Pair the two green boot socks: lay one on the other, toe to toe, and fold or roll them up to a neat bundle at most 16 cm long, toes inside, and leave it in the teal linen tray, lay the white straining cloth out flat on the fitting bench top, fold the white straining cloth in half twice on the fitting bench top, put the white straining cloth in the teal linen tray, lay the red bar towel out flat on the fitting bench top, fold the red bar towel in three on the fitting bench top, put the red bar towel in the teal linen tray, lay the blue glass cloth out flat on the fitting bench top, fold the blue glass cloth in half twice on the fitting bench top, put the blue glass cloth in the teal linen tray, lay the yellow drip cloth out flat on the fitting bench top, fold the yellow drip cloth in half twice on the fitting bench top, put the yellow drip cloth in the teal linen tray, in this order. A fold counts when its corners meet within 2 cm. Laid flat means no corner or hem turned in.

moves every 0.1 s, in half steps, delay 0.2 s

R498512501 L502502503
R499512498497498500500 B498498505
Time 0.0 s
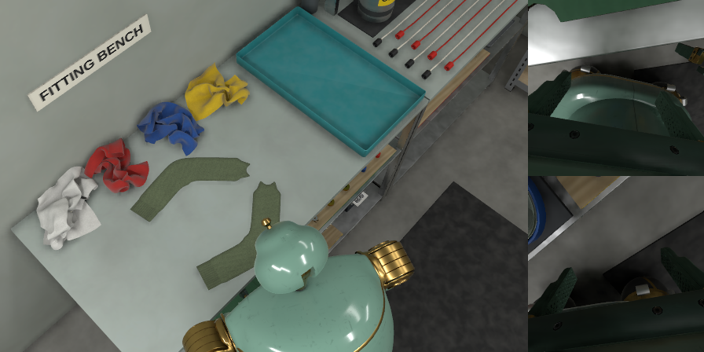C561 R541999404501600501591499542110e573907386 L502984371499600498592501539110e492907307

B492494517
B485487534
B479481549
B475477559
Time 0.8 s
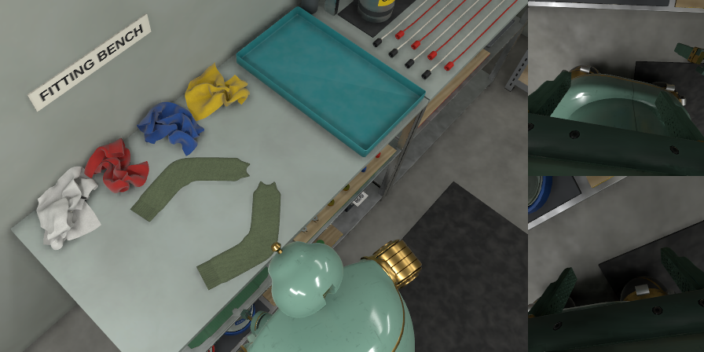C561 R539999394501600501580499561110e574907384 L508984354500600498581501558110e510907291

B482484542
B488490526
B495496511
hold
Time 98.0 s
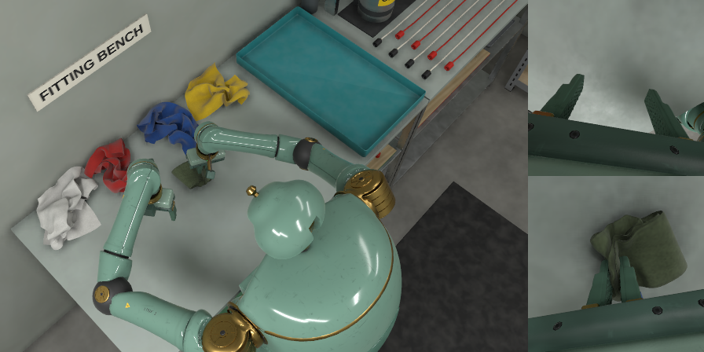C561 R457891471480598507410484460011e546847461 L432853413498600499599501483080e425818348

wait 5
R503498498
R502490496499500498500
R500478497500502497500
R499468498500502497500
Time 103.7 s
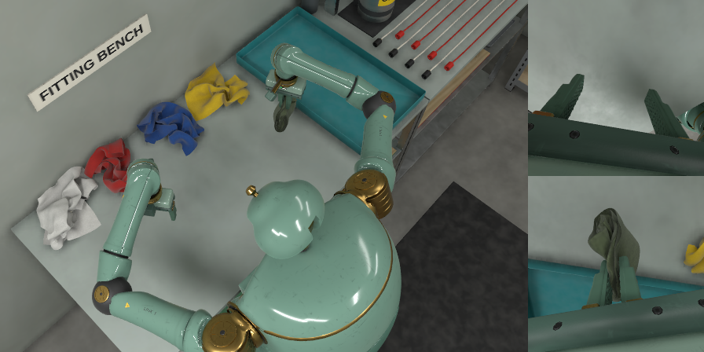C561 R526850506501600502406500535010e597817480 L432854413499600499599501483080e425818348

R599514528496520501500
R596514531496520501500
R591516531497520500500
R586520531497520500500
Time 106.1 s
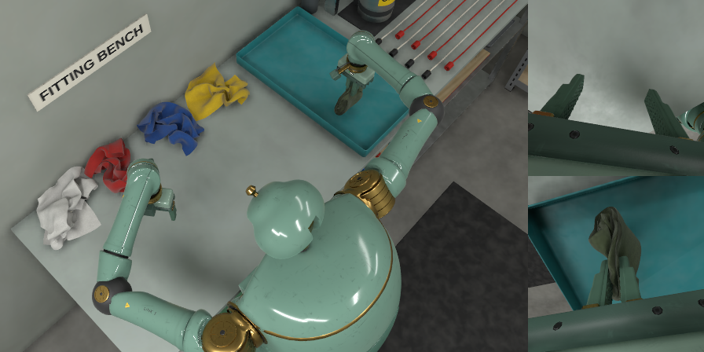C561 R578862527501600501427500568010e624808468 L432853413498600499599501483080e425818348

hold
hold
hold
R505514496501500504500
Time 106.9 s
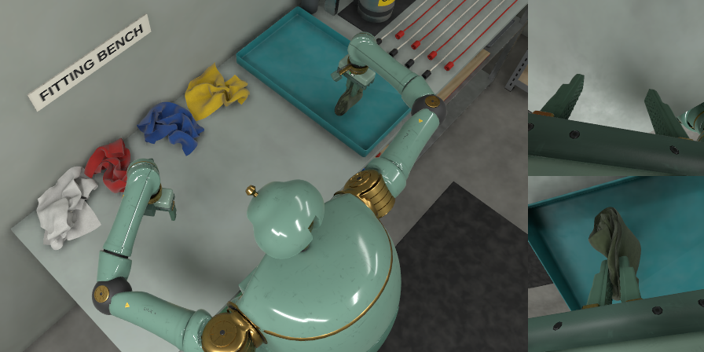C561 R578863527499600503427497568010e626806467 L432854413499600499599501483080e425818348

R515532486516500521500
R516530485513498520500e517460480
R521530484509496516500
R523528480507496512500
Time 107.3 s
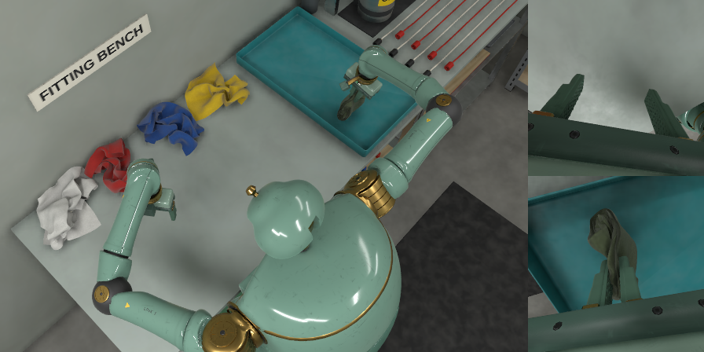C561 R581868525487598515428481567010e633797461 L432853413499600499599501483080e425818348

R524524479506496508500
R526524478505496506500
R524526479505496506500
R524530479
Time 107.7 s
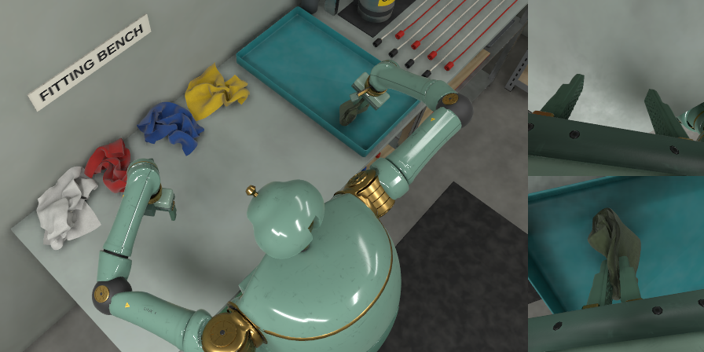C561 R585873521479595522429470564010e636791456 L432854413499600499599501483080e425818348

R527530480498494501500
R527530480496494498500
R527530480495494496500
R528532481494494495500
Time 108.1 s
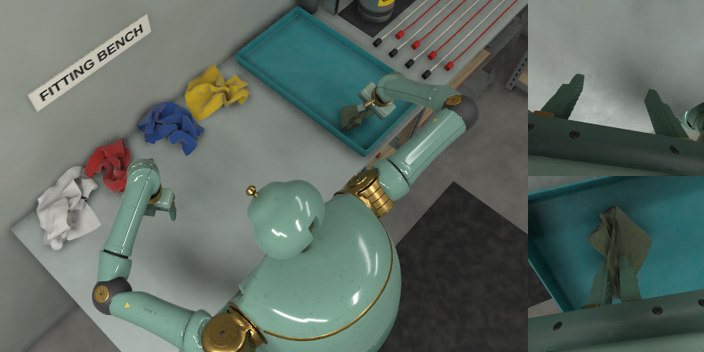C561 R589878517477594524431467564010e638789454 L432854413499600499599501483080e425818348

R531534484492494493500
R528532487490494490500
R522530486489494488500
R519526488490494490500
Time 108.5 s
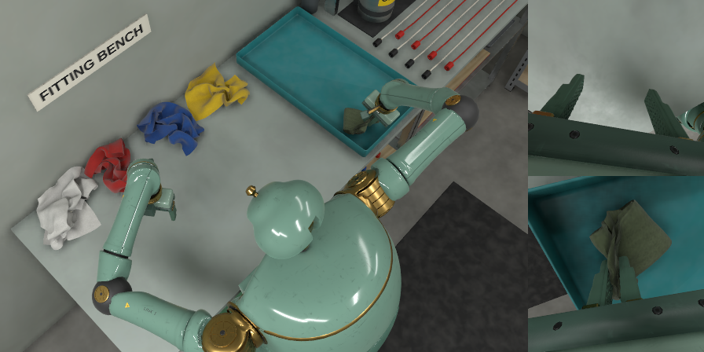C561 R594883512480596520430472566010e638789454 L432853413498600499599501483080e425818348

R514520492492494493500
R509514496
R506510498497494500500
hold
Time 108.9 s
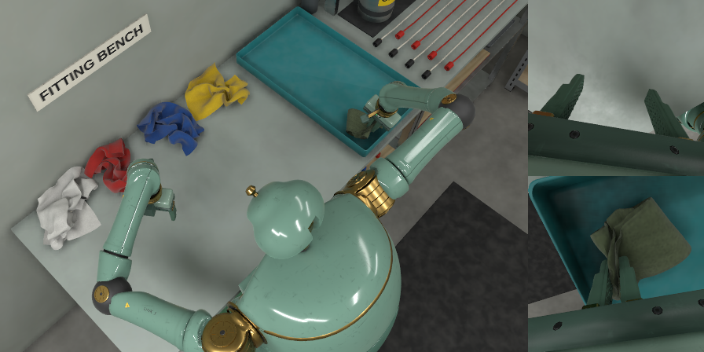C561 R597888510487598514428481567010e636791456 L432854413498600499599501483080e425818348

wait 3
R503506500
R503506500496494501514
R500506500496496501510
R500506500498496501507
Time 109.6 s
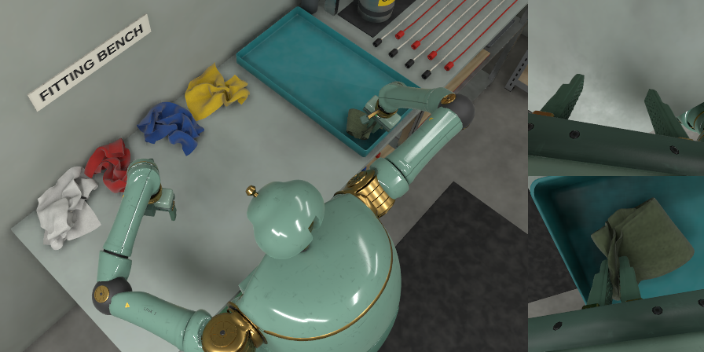C561 R597888510488598514428482567010e636791456 L432854413498600499599501483080e425818348

R500506500
hold
R503506500
hold
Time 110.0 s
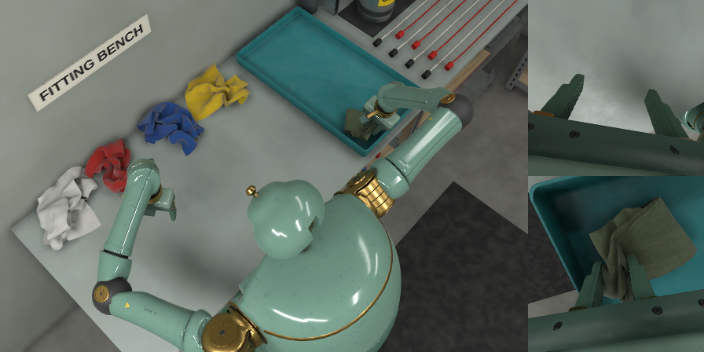C561 R596888509488598513428482567029e636791456 L432854413498600499599501483080e425818348

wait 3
R506496501496496501504
R506486501494498499503
R507476502493500498500
R504468502493502498500
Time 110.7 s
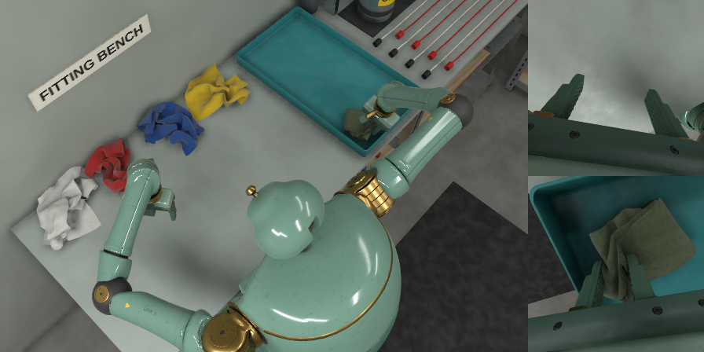C561 R596887509488599512428483567033e636791456 L432854413498600499599501483080e425818348

R505460504492504496500
R504456502492506496508
R501456502492516496500
R497456500493526498514
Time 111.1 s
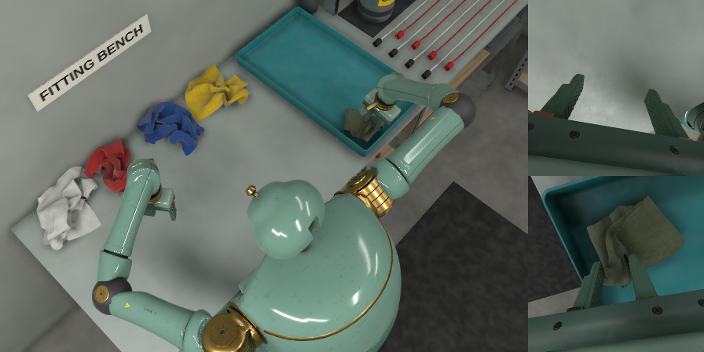C561 R597879510491599509429487570032e636788455 L432854413498600499599501483080e425818348

R493456498493530498500
R491458494492530499506
R488460491492530499500
R486460488493528498505
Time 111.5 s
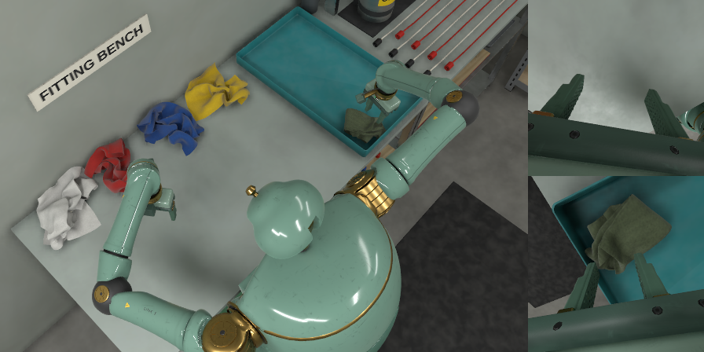C561 R595868510496600506442492581046e636784453 L432854413498600499599501483080e425818348

R486462488493526498500
R489464488493524498500e485476506
R492474489494520499500
R493482490496514501500
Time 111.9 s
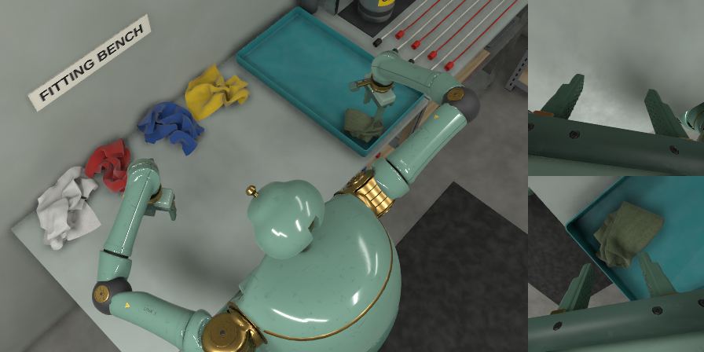C561 R592859508499600503460497592057e635779452 L432854413498600499599501483080e425818348

R498494494
R502500499498502501505
hold
hold
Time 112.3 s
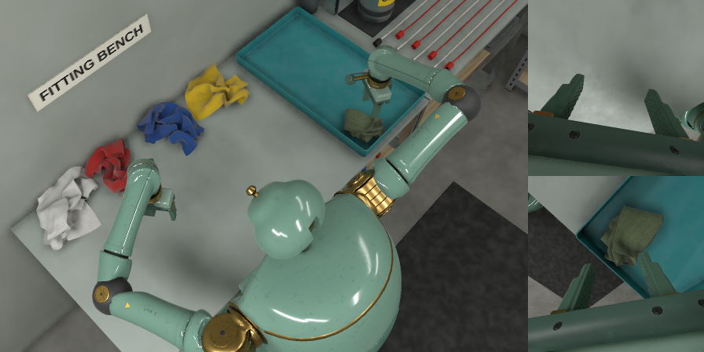C561 R589854506500600500470500595057e635777452 L432854413498600499599501483080e425818348

R504504499498500501497
hold
hold
R506504501
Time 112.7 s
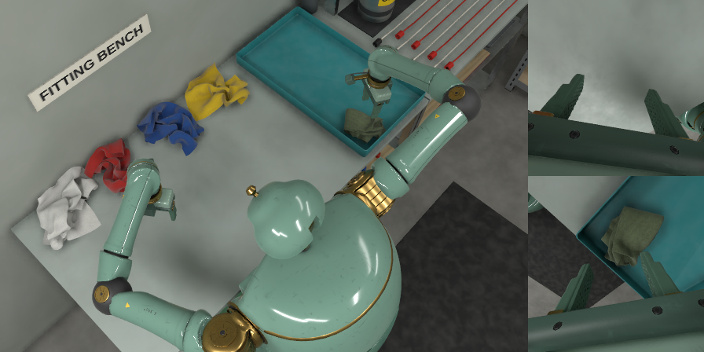C561 R589854505500600500471500596059e635777452 L432853413498600499599501483080e425818348

R506504501500500500500
hold
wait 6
R503510508498504501503
R498516517498510501494
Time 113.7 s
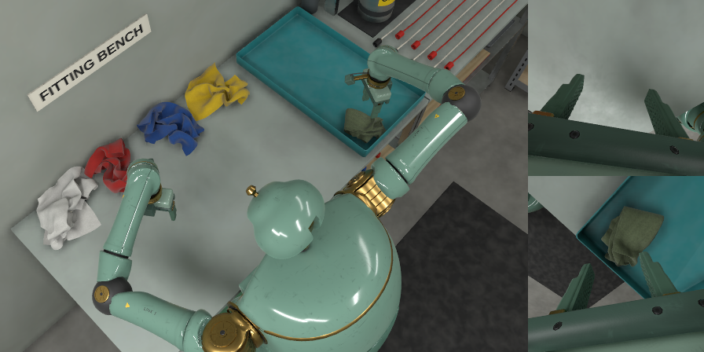C561 R589854506500600500471500596059e635777452 L432854413498600499599501483080e425818348

R489524526498516501500
R482532533500520500493
R482540539500524500500
R482544539500528500495
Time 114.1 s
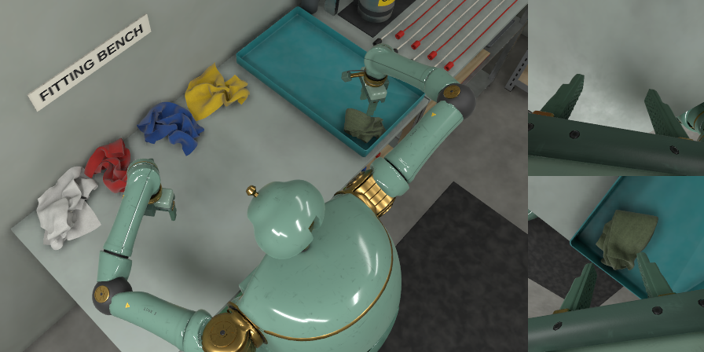C561 R587857510500600500479500598047e633780455 L432853413498600499599501483080e425818348

R482546533497528500500
R485548526497526500495e480616533
R487550532500530500500e472668526
R477548540503530500496
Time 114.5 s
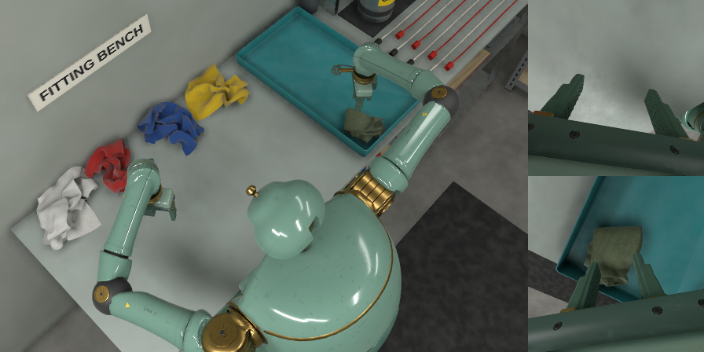C561 R581865518501600498499502600037e629792464 L432853413498600499599501483080e425818348

R477556540502528499500
R466550541503524500496
R471552534502524499500
R482554523502522499500
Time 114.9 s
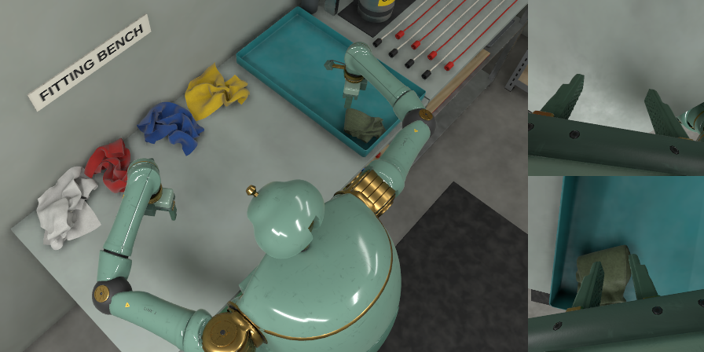C561 R575875528500600499520501598029e622822468 L432853413498600499599501483080e425818348

R491556514503516500500
R496554508501508502500
R501548504500504500500
R502536503
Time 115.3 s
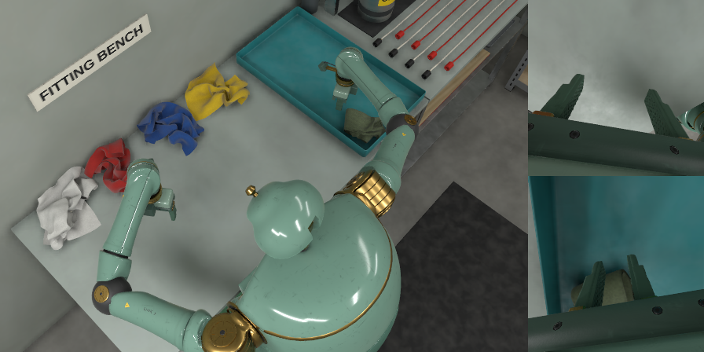C561 R571885532501600500534500594029e612832470 L432853413498600499599501483080e425818348

R503522500
hold
hold
hold
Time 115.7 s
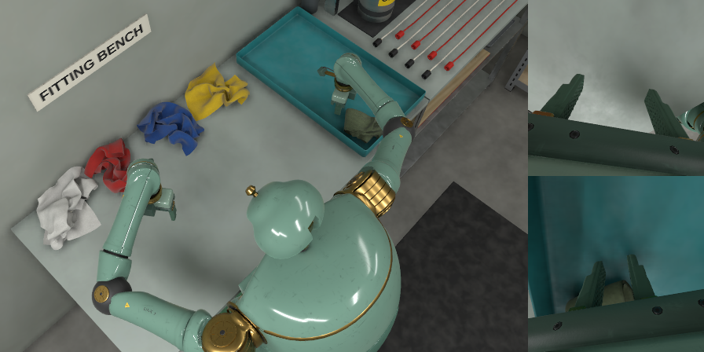C561 R571891532501600500535500594029e610835469 L432853413498600499599501483080e425818348

hold
hold
R502508503
hold
R501508502
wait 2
R505506496498502501500
R508506494
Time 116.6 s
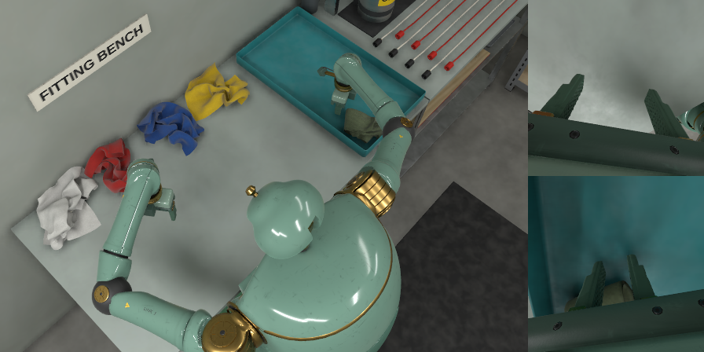C561 R571891532501600500535499594029e610835469 L432854413498600499599501483080e425818348

R514506492498502501500
R517506492498504501500
R518508491498504501500
R517508490498504501500
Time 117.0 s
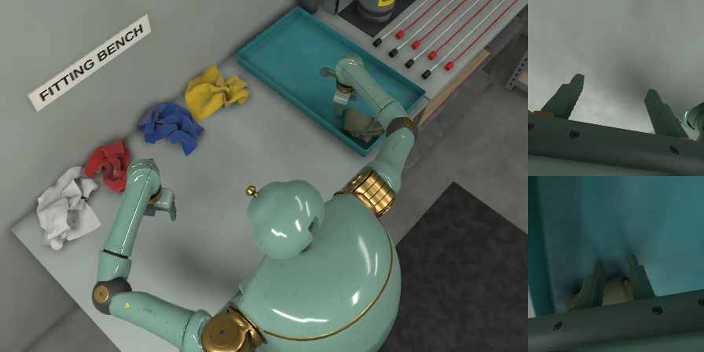C561 R573891531501600500537499593029e612834469 L432854413498600499599501483080e425818348

R520508490498504501500
R520506490498504501500
R519506488498504501500
R516506488498504501500
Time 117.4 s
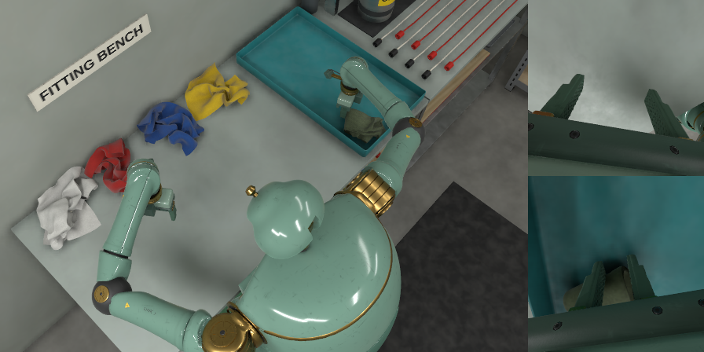C561 R576891529501600500540500592029e616832467 L432854413499600499599501483080e425818348

R514506492
R511506494498502501500
hold
hold
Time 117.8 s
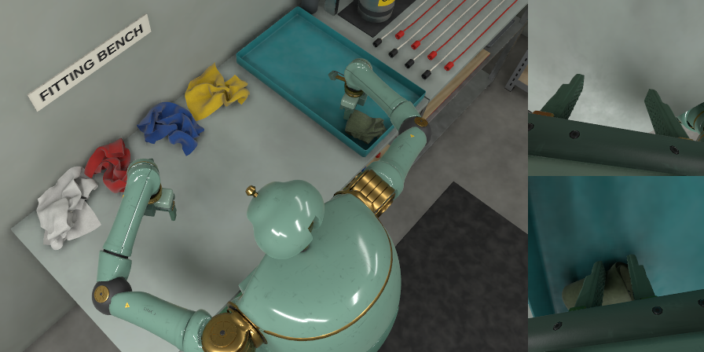C561 R579891527501600500542500591029e620830466 L432854413499600499599501483080e425818348

hold
R502504499
R498496501498498501500
R496486505498494501504
R495476506498490501500
R496472505497484500510
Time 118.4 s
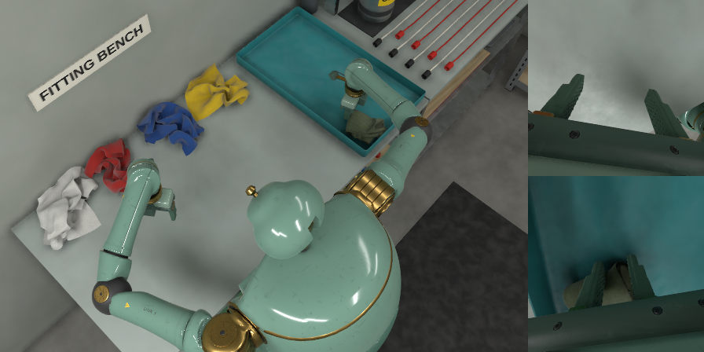C561 R579890527500600500542500591029e621829466 L432854413498600499599501483080e425818348

R504468499497476500500
R510466493498470501509
R513468488498468501500
R513470488498466501508
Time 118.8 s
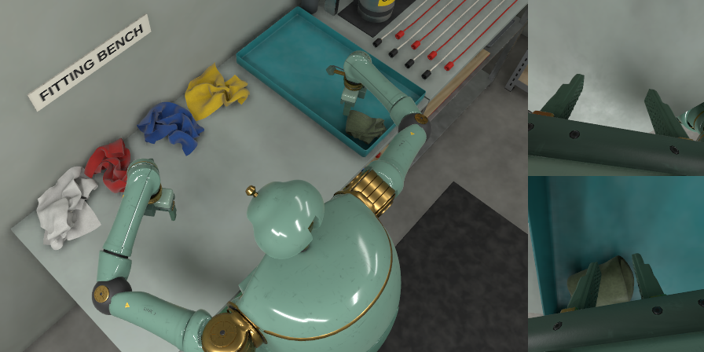C561 R578883528501600499531500595041e620826467 L432854413498600499599501483080e425818348

R516472491498468501500e498484504
R517472490497468500506
R520474487496468501500
R520474487497466502505
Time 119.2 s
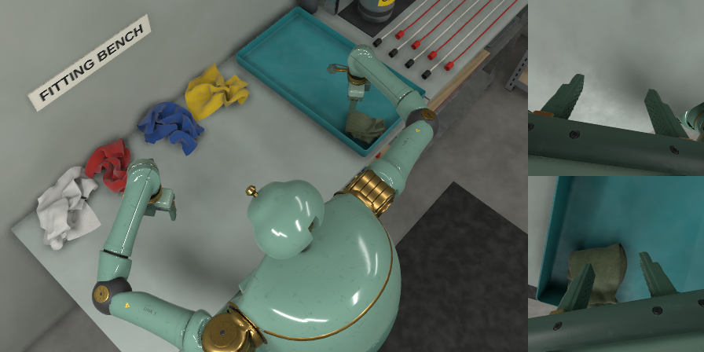C561 R580874526501600500507500600058e624821466 L432854413499600499599501483080e425818348

R522476486498466501500e506474501
R522476483498466501505
R522476486501468502500e507478500
R520478487501466502505
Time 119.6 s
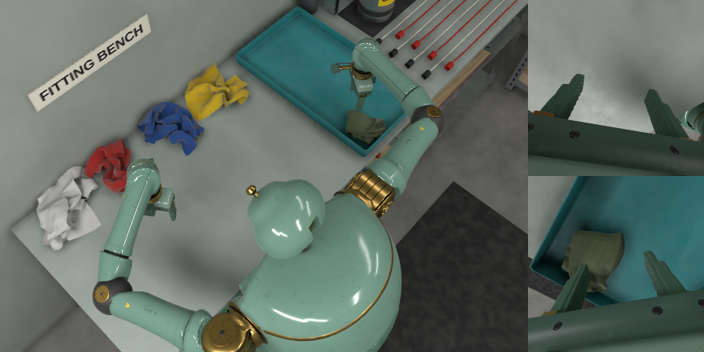C561 R583867525502600500481501598069e626816465 L432854413499600499599501483080e425818348

R518482487501466502500
R518476487501466502504
R519478486501466502500
R519480488500466500504
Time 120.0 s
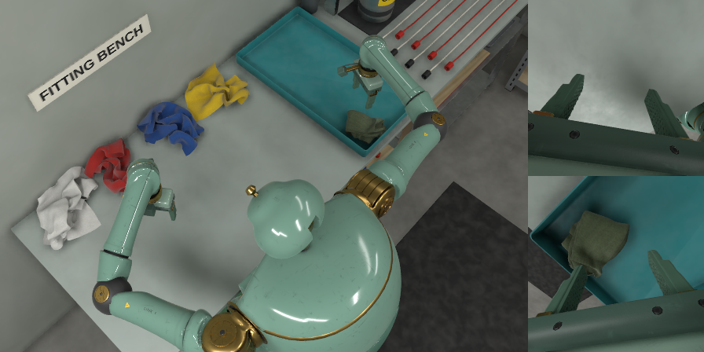C561 R587863523501600500458501591079e628820463 L432854413498600499599501483080e425818348

R519484488500468500500
R518486491502472499500
R515490494500480500500
R512492499500486500500
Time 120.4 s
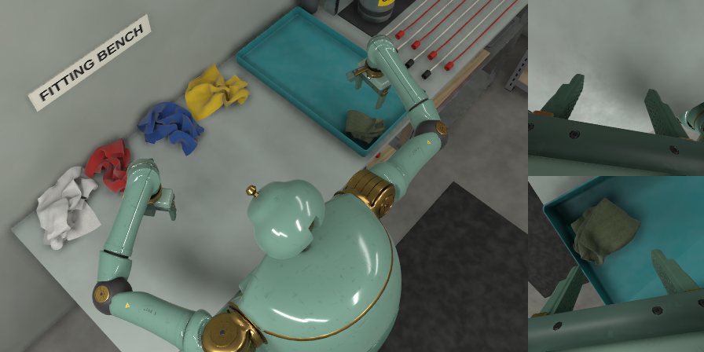C561 R591858519501600500438500578087e630825460 L432854413499600499599501483080e425818348

R507496502500492500500
R504500505501496502505
hold
R502500506500500500497
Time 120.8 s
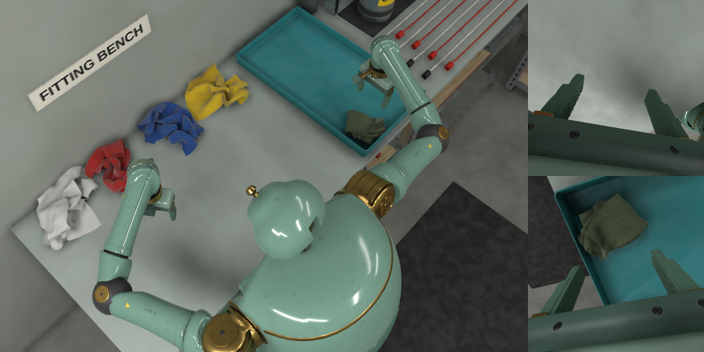C561 R593857517501600500429501571087e631827458 L432854413498600499599501483080e425818348

hold
hold
hold
R505500506
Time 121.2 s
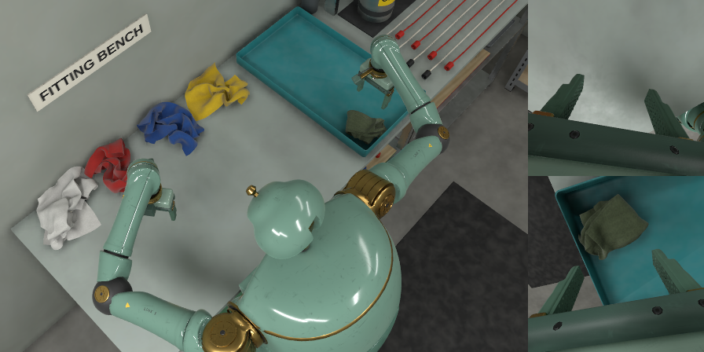C561 R593857517501600500429501570089e631827459 L432854413498600499599501483080e425818348

R501500504503500500500 L504498502
R486496498503504500500 L500494500500496500500
R470490490501506502500 L494492499500490500500
R452482483501508502500 L489488498503484500500
R438476477501512502500 L483484498503478500500
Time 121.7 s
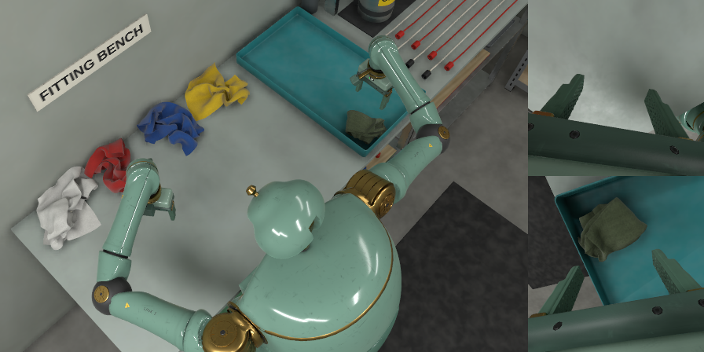C561 R591856516501600500430500572089e631826458 L431853413498600499599501486080e425818348

R424474469501516502500 L479482498503474500500
R418474464501516502500 L477482500503472500500
R418474461501516502500 L476484501504470502500
R421474462500518503500 L474484502506470501500
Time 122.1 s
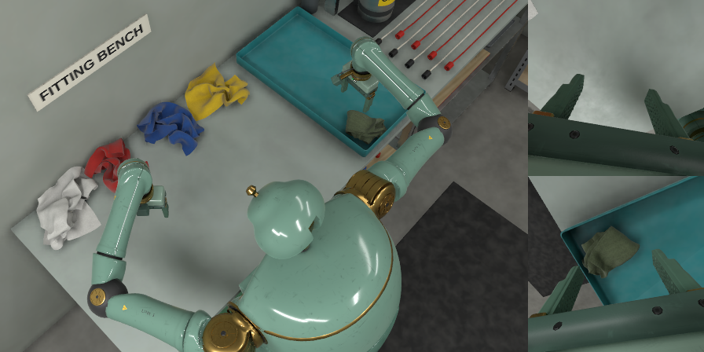C561 R576851511502600501438500578089e631819461 L426850412498600500600502503080e423815345

R420476460500520503500 L473486500506472501500
R416480458502520503500 L472488499503472500500
R415486457502518503500 L472488499503472500500
R416490455500518503500 L473490500504472502497
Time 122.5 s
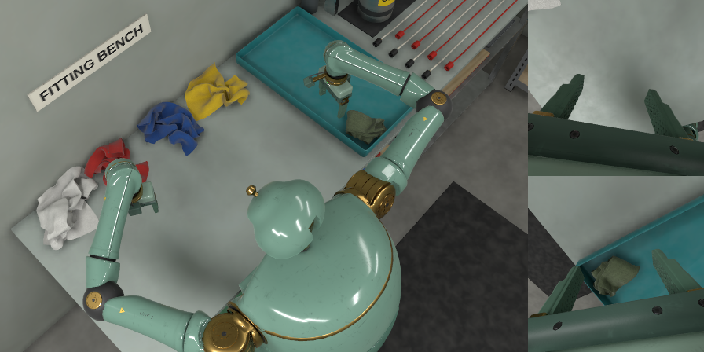C561 R556847503502600501449500586089e626800467 L419847411497600503597502524080e422812343

R418492454500518503500 L470492500504474502500e496522478
R418492451500520503500 L470492500504476502496
R420492447500520503500 L468492501504476502500
R423492445500520503500 L468490504505474504500
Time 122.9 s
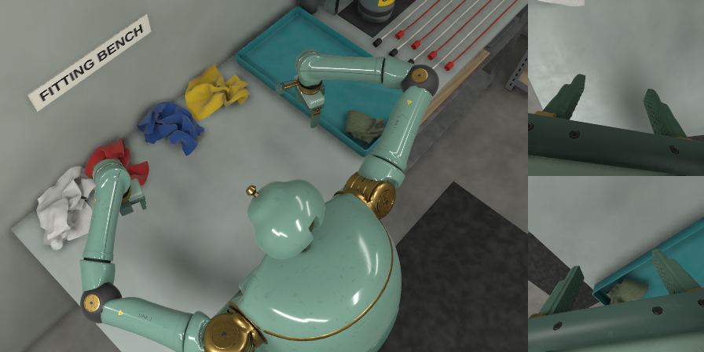C561 R536845493502600502461499592089e613780471 L412846411496600505590501543074e421811341

R425492444500520503500e360430500 L468490504504474505500
R428492444501520502500e366454501 L468492504502476503497
R435496444501518502500e372472503 L471492504504478502500
R445500447500516503500e380482503 L474494505504480502500
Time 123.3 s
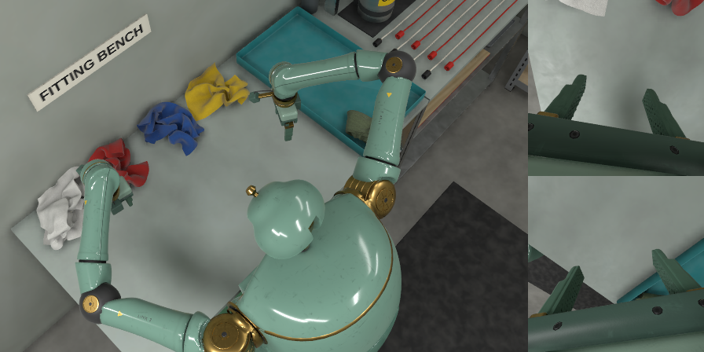C561 R519844480502600501475499597089e597768472 L404844411493600506580502560071e421810341

R456500458500512503500e390486500 L481492504502484503500
R470500470500510503500e399490499 L491496504501490502500
R486500488 L498498504501494502500
L504496502501498502503
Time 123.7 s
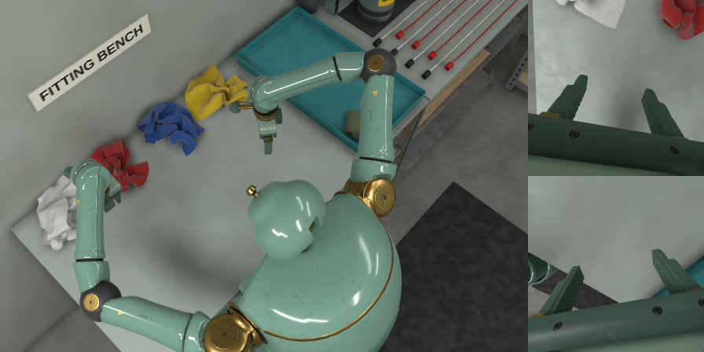C561 R506843469502600501486499599089e585767474 L398844412491599507571502570071e422809342

hold
L507496500500500500496
hold
hold
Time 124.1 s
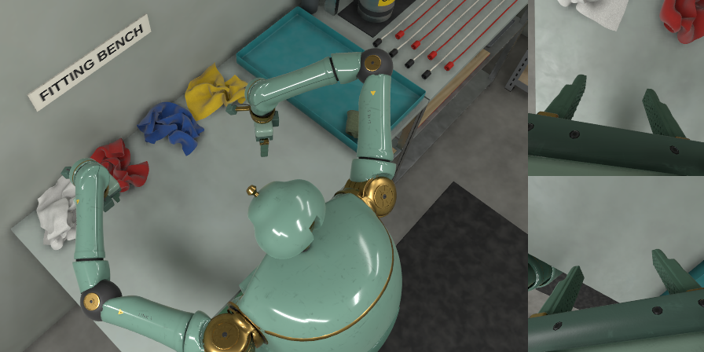C561 R505843468501600501487499599089e583768474 L397843412490599507570502571071e422809342

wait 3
R508500507 L506498501
R510498507
hold
L507496500
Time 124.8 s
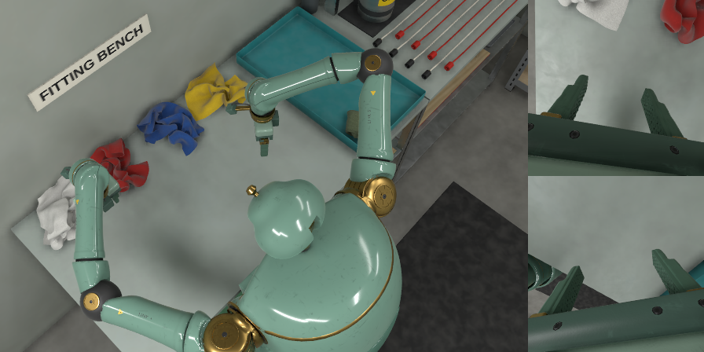C561 R505843468501600501487499599089e583768474 L397844412491599507570502571070e422809342

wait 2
R508500507
R512498513503504500500
R522492526506508501500
R534484539507510502500
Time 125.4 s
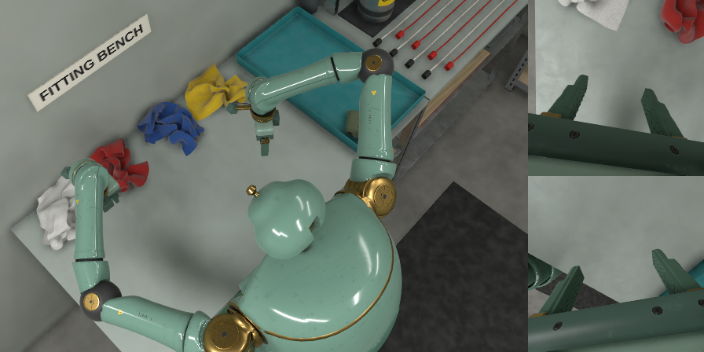C561 R505843468501600501487499599089e584768474 L397844412491599507570502571070e422809342

R546476551507516502500
R557470559510520503500
R571468564511524504500
R582470566510526507500e514472479
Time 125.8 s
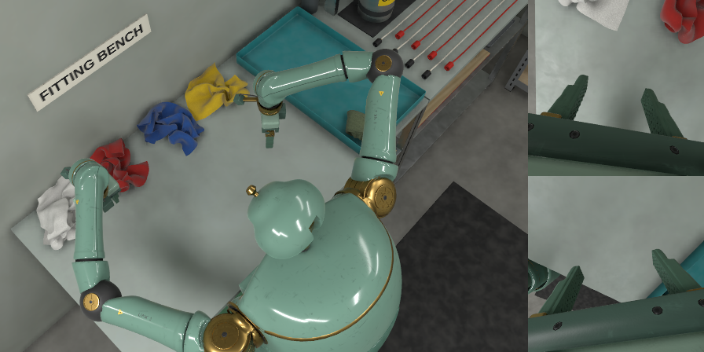C561 R510839475499600505495495600089e591768473 L397843412491599507570502571070e422809342

R594474565509528508500
R603478560506528508500e529484478
R609486551503530508500 L506496501
R610498540500528510500e536504481
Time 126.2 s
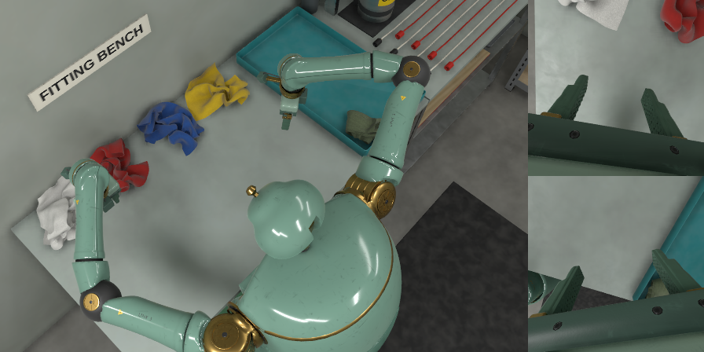C561 R525833487495599512513489598089e608772470 L397844412491599507570502571070e422809342

R603504527497526512500e536506478
R579484518503512518500e524458465
R576534495492512509500e512430466
R561574471480518510500
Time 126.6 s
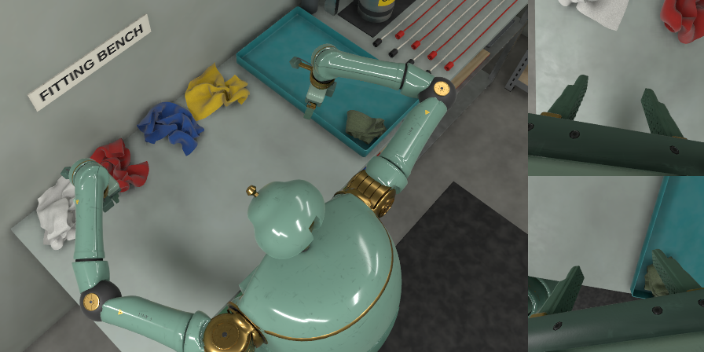C561 R542833495489599512531492595089e626788465 L397843412491599507570502571070e422809342

R536598445473504510500e497540512
R463540450485486534500e483612538
R450534447487482530500
R439542433488474524500e443648561
